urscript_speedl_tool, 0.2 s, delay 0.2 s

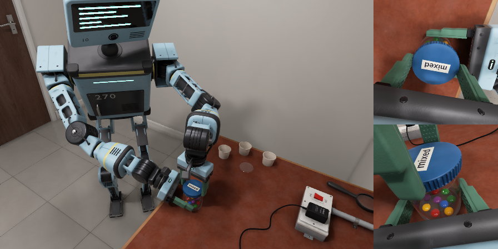R 52 715 582, 89 31 -34, -35 0 -94, 69. L 48 650 583, 0 100 0, -82 0 57, 74. Camera 740, 2 56 83, 100 -4 0

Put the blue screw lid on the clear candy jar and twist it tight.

speedl(in_tool([0.000, 0.000, 0.000, 0.00, 0.00, 0.00]), a=5) # right
rq_move(116) # right
speedl(in_tool([-0.010, -0.004, 0.044, 0.00, 0.00, 0.00]), a=5) # left
rq_move(106) # left
